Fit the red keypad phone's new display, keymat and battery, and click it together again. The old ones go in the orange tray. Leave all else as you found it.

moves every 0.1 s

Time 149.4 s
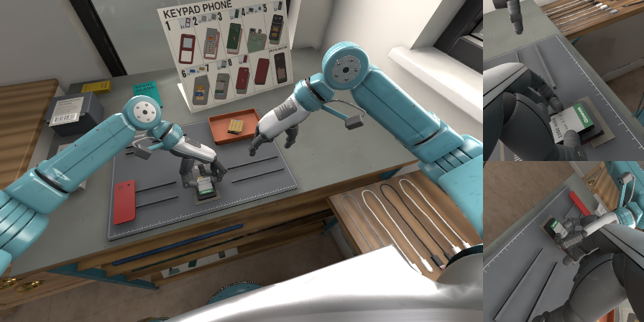C555 R518597325497599511404500473051t515501624i515592625m506543574e598577297 L477617311505589455404491473018t517477608i517432608m506455566e410575271

Lt500502500i500498500
Lt500503500i500497500
hold
Lt500500499m500501504
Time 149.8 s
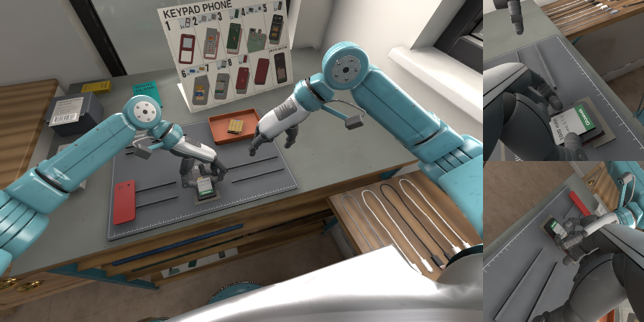C555 R518597325497599511404500473051t515501624i515592625m506543574e598577297 L477617311505589455404491473022t518480608i517429608m506455566e410575271

Lt499499499m500501505
Lm500500505
Lm500500504
Lt500499500m500500503
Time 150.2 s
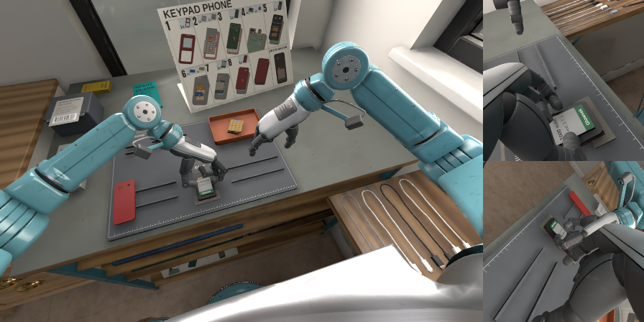C555 R518597325497599511404500473051t515501624i515592625m506543574e598577297 L477617311505589455404491473021t517478607i517429608m506456573e410575271

hold
L500496500
L500490500
L499489499
L499494499499500500500
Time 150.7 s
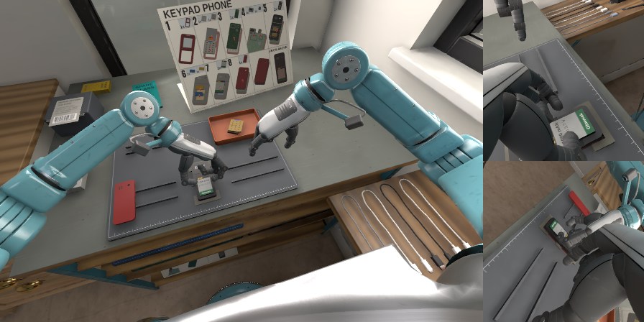C555 R518597325497599511404500473051t515501624i515592625m506543574e598577297 L477614311505589455404491473020t517478607i517429608m506456574e410574271

hold
hold
hold
L492495498503500501500t499505500i499494500
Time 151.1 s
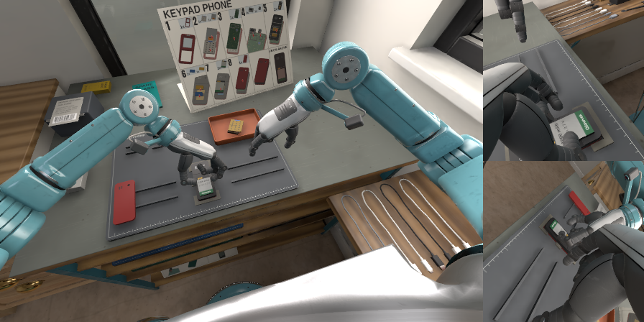C555 R518597325497599511404500473051t515501624i515592625m506543574e598577297 L477613311505589454404491473020t517478607i517429608m506456574e410574271

L482490496505500501500t499507501i499492500
L468491493509499501500i499494500
L457496489512499501500
L451499487513500502500
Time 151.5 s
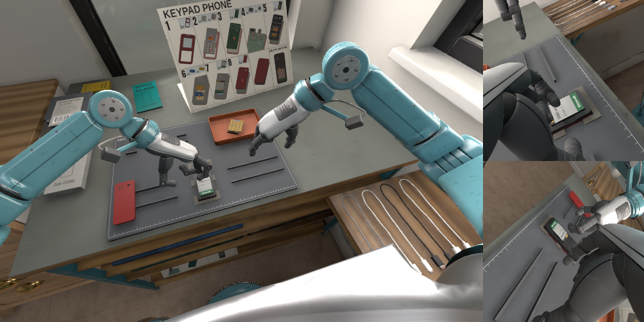C555 R518597325496599511404500473051t515501624i515592625m506543574e598577297 L464611308504594465405493471030t516484608i516422608m506456574e398573263

L449500487514500502500e460493462
L449500488514500502500e462490458
L449500487514500502500
L451501488513500502500
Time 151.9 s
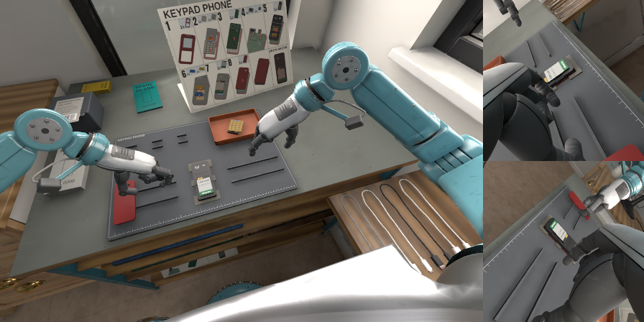C555 R518597325496599511404500473051t515501624i515592625m506543574e598577297 L443611304501599486405497470030t516485608i516422608m506456574e382570246

L456503489512500501500
L469507492508500501500
L483511495505500501500
L493509499
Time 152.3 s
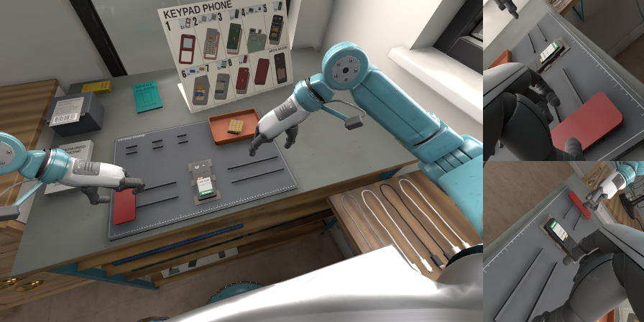C555 R518597325496599511404500473051t515501624i515592625m506543574e598577297 L429613301500600499405500469031t516485608i516422608m506456574e375568233

hold
hold
hold
L501505500
L501510500
